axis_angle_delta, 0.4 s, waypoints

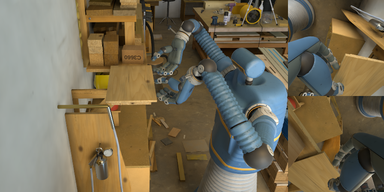R 583 -80 666, 80 57 -17, -22 1 -98, 48, tips 27 37 198, 37 111 200, 7 112 199, -22 112 193. L 583 225 664, 73 -67 -16, 22 0 98, 49, tips 26 -37 198, 37 -113 200, 7 -111 199, -22 -112 193. Camera 707 1497 1353, -3 -87 -50, -100 3 0

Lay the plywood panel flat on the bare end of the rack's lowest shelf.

right position: -1.4 0.0 0.4; rotation: -0.20 -0.83 -0.53 0.1; gripper: 6.6; thumb: 0.0 -1.1 0.0; index: -0.1 1.4 0.0; middle: 0.0 1.2 0.0; ring: 0.0 1.2 0.0
left position: -1.3 0.0 0.5; rotation: 0.05 -0.79 0.62 0.2; gripper: 6.8; thumb: 0.0 1.3 0.0; index: 0.0 -1.0 -0.1; middle: 0.0 -1.4 0.0; ring: 0.0 -1.3 0.0
